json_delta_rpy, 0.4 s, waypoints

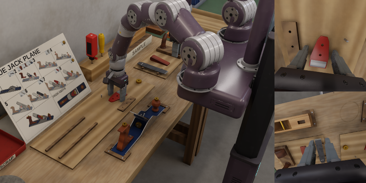R 319 -257 1016, 0 0 -100, 0 100 0, 28. L 473 25 870, 0 0 -100, 99 -15 0, 62. Base. Camera -217 1101 1836, 38 -71 -59, -86 -51 5

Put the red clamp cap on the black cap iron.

{"right": {"position": {"x": 0.1, "y": 0.3, "z": 0.1}}, "left": {"position": {"x": -0.4, "y": -0.6, "z": -1.1}, "rotation": {"roll": 0.0, "pitch": -0.1, "yaw": 0.0}, "grip": 0.23}, "base": {"forward": 0.0, "left": 0.4, "turn_left": 0.0}}
